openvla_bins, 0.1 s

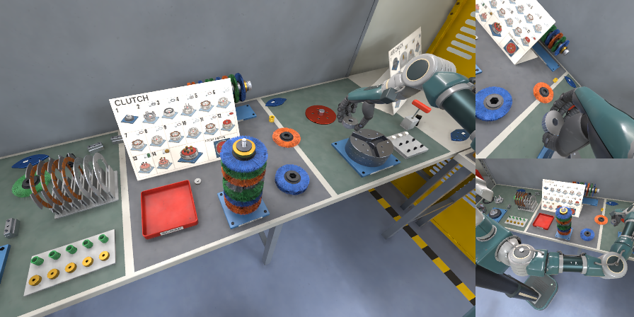R 345 -111 684, 1 67 74, -59 -60 55, 37, tips 15 21 124, 21 74 125, 4 73 125, -12 67 122, -27 69 109. Base. Head -3 49. Camera 690, 0 -66 -75

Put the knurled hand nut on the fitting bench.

132 143 147 127 134 133 59 128 128 128 128 128 128 128 128 128 128 128 128 128 128 128 128 128 128 128 128
